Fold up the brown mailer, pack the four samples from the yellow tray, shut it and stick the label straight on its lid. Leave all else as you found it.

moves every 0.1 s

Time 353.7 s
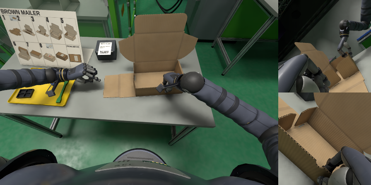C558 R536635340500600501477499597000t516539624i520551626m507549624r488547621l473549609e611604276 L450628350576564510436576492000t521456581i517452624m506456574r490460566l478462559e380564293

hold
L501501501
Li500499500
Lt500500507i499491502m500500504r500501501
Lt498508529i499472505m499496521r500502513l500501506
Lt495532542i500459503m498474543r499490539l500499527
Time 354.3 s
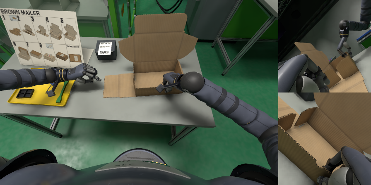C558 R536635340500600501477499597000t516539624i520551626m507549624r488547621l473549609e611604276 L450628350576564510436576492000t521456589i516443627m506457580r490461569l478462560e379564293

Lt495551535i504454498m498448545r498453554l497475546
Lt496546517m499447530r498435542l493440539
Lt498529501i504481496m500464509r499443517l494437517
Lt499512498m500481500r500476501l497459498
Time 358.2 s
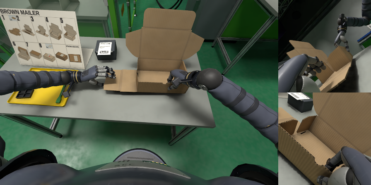C558 R540629340480598500477495597000t517539624i521552626m507549624r488545621l473549609e618600268 L463635353578562509438578492076t515499624i521408626m504408625r488407622l472406607e387571299

L506498501
hold
hold
Rt503539477i497474486
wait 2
L500499499
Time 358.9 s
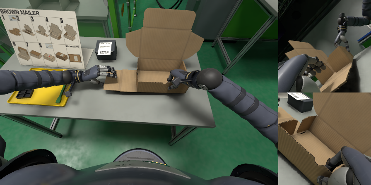C558 R539629340480598500477495597000t517539624i521552626m507549624r488545621l473549609e618600269 L464635353578562509438578492076t515499624i521408626m504408625r488407622l472406607e387571300

L499499498
L499499499
hold
hold
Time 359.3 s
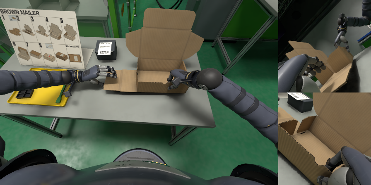C558 R539629340480598500477495597000t517539624i521552626m507549624r488545621l473549609e618600269 L464634353578562509438578492076t515499624i521408626m504408625r488407622l472406607e387571299

R499501500500500499500 L502499500e502497502
R497503500500500497500 L504498500
R496505500500500496500 L504496501
R496506499501500494500 L504495500
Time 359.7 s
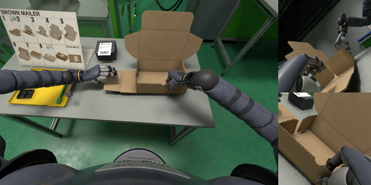C558 R539631340485599500477496597000t517539624i521552626m507549624r488545621l473549609e616602270 L465634353578562509438578492077t515499624i521408626m504408625r488407622l472406607e387571300

R496506499501500493500 L504495500
R495507499501500494500 L505495500t500499500
R495506500501500494500 L505494500
R495505500500500494500 L504494500t500498500
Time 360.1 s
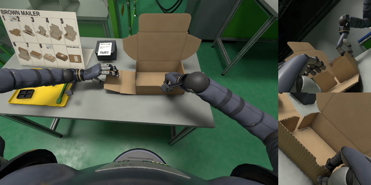C558 R537634340495600502477497597000t517539624i521552626m507549624r488546621l473549609e613604273 L467632353578562509438578492077t515500624i521408626m504408625r488407622l472406607e387569300

R497505500500500495500 L503495500
R498505500500500497500 L502496500
R499503500500500498500 L502497500
Rt502539477i497473486
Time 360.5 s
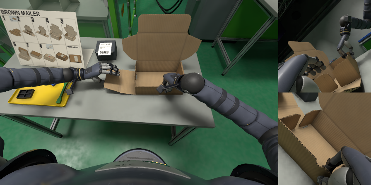C558 R536635340500600502477498597000t517539624i521552626m507549624r488545621l473549609e611605274 L468630353578562509438578492076t515499624i521408626m504408625r488407622l472406607e386569300

hold
hold
R500502499 Lt501498501
R500505500
R500508500
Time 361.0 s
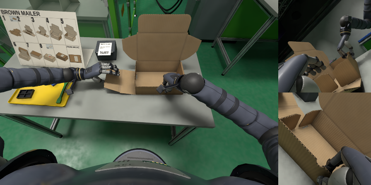C558 R536636340499600503477497597000t517539624i521551626m507549624r488545621l473549609e611605275 L468630354578562509438578492076t515499625i521408626m504408625r488407622l472406607e387569300

R500510499
R500511499 Lt501499500
R500512499t504539476i497476487r501497498
hold
R500512499
hold
R500513499
hold
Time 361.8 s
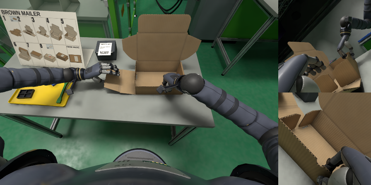C558 R536636341499600503477497597000t517539624i522551626m507548624r489545620l473549609e611605275 L468630354578562509438578493076t515498625i521408626m504408625r488407622l472406607e387569301

hold
L500499506
L501497510t500500499
L502494515
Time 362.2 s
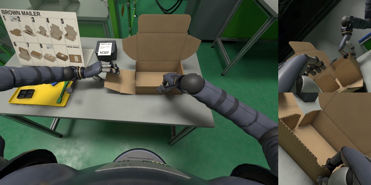C558 R536636341499600503477497597000t517539624i522551626m507548624r489545620l473549609e611605275 L468629356578562509438578493076t516498624i521408626m504408625r488407622l472406607e387569301

L504492518t499500500r500503500l501502501
L505490519500501501500t500495501i500502500m500502500r500506500l501505502
L506489518t499497501r500501500l500501501
L508487515500501501500
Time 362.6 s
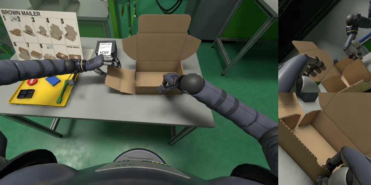C558 R536636341499600503477497597000t517539624i522551626m507548624r489545620l473549609e611605275 L470624363577563508438578493073t516497625i521410625m504409625r488411622l473409609e391567305

L510485511t499500500i500503500m500503500r500501500l500501500
L511485505500501501500t500491500i500504500r500505500l500503501
L511484501500501501500t501476499i500511500m500506500e500486503
L512484499499501501500t502461494i500518499m500509499
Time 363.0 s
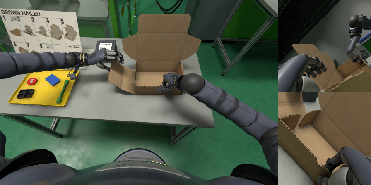C558 R536636341499600503477497597000t517539624i522551626m507548624r489545620l473549609e611605275 L475617364577564507436577494055t516485625i521417626m504413625r488414622l473413610e392563307

L514485499499501501500t501471496i500513500m500507500
L515487499500501502500t499513500i500495500m500500501
L515487499t498529502m500497501
L516489499500501501500t499533501
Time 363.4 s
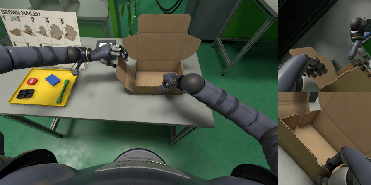C558 R536636341499600503477497597000t517539624i522551626m507549624r489545620l473549609e611605275 L481610363575566506435576495058t515489624i521417626m504416626r488415622l473413610e392558308

L517491499499501501500t500517500i500500499m500502500r500504500l500506500
L519492500499501501500t500506500i500502500m500503500l500503499
L520492501500501501500t501498500l501505500
L517495501t501494500l499497498
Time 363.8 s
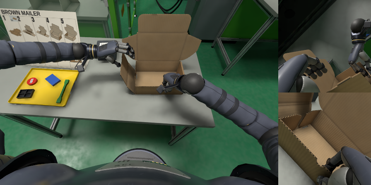C558 R536636341499600503477497597000t517539624i522551626m507548624r489545620l473549609e611605275 L489607362574567505433574496067t514500624i521418625m504418626r488418622l473419610e394556310

L511498501t501492500l499498499
L506499501t501491501
Lt501491501
Lt501491500
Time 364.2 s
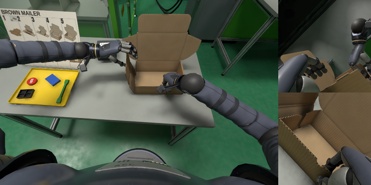C558 R536636341499600503477497597000t517539624i522551626m507548624r489545620l473549609e611605275 L492606362574567505433574496059t515492625i521418625m504418626r488418622l472417609e395555310

Lt501492500
hold
Lt500495500
L500502503499500501500
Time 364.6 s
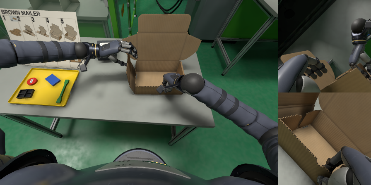C558 R536636341499600503477497597000t517539624i522551626m507548624r489545620l473549609e611605275 L492606362574567505433574496053t515486624i521418625m504418626r488418622l472417609e395555310

L500503504
L500502503500500500500
Lt500499500
Lt499500500
L501501502
L502501502t499501500
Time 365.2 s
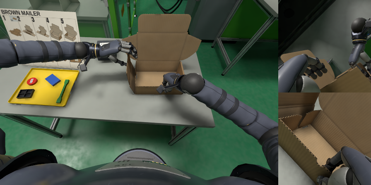C558 R536636341499600503477497597000t517539624i522551626m507548624r489545620l473549609e611605275 L491606362574567505433574496052t516485624i521418625m504418626r488418622l472417609e395555311

L505500502
L510499501500500501500t499501500
L514499500500501501500t499501500
L516500500500501501500t500498500i500501500m500501500r500505500l500505500
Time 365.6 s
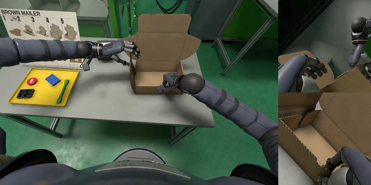C558 R536636341499600503477497597000t517539624i522551626m507549624r489545620l473549609e611605275 L495605362573568504432573496054t514487624i521418625m504418626r488418622l472417609e397555312

L517500501499501501500t501492500i500504500m500502500
L518501501499501501500
L518502500500501501500t501492499i500504499m500502499r500503500l500502500
L518504499500501501500t500503500i501500500m500501500r500498500l500497500
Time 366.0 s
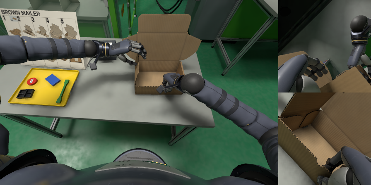C558 R536636341499600503477497597000t518539624i522551626m507548624r489545620l473549609e611605275 L503606361572569503431572497045t515481624i521422625m504420625r488423622l472422609e401555315

L517505500500501502500t500505500i500499500e512499508
L517506500t501501500i500500501r500499500l501500500
L516509500500501502500t501493500i500503500m500501500
L514512500499501502500t502482498i500508499m500504499r500504500l500505500
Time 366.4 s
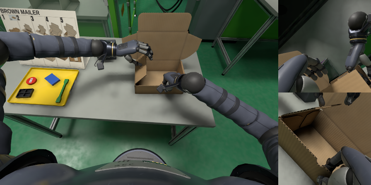C558 R536634341499600503477497597000t517539624i522551626m507548624r489545620l473549609e611605275 L510607361570571502429570498048t514484624i521423626m504421625r488422622l473421609e406554318

L512515499499502502500t503469492i500515497m500508498
L509515500500502503500t503470491i499516497m500509498r500505500l500504500
L506513501500501503500t503476491i499514497m500510498
L503509502500501502500t498522506i500493502m500501501
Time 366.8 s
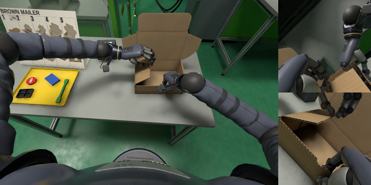C558 R536634341499600503477497597000t518539624i522551626m507548624r489545620l473549609e611605275 L513612360567574500426567500001t517451616i520440623m504431623r488427622l473425609e410556320

Lt497534510m500498502
L500503502t497540509
Lt499528503
Lt500518500
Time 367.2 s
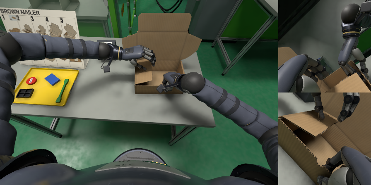C558 R536634341499600503477496597000t518539624i522551626m507548624r489545620l473549609e611605275 L514613360567575500425567501041t515485625i521429625m504429625r488428622l473426609e411556320

hold
Lt500504499
Lt500501500
Lt500497500
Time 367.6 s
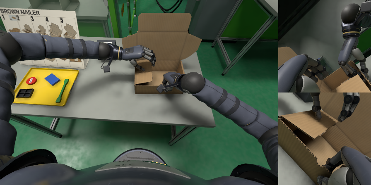C558 R536634341499600503477496597000t518539624i522551626m507548624r489545620l473549609e611605275 L514613360567575500425567501047t515491625i521429625m504429625r488428622l473426609e411556320

Lt500495500
Lt500494500
Lt500493499
Lt500493499
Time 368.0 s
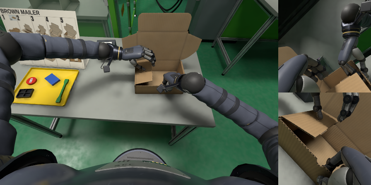C558 R536634341499600503477497597000t517539624i522551626m507548624r489545620l473549609e611605275 L514613360566575500425566501041t515484625i521429625m504429625r488428622l473426609e411556320

Lt500494499
Lt500495500
Lt500496500
hold
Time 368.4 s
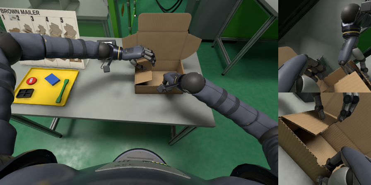C558 R536634341499600503477497597000t518539624i522551626m507548624r489545620l473549609e611605275 L514613360566575500425566501034t515477624i521429625m504429625r488428622l473426609e411556320

Lt500496500i500503500m500503500r500504500l500503500
L501503502499500504500t500496500i500502500m500502500l500504500
L500505502499500508500t501486497i500508499m500505499r500506500l500507500
L500505501500500511500t503474491i500514496m500508497r500505500l500506500
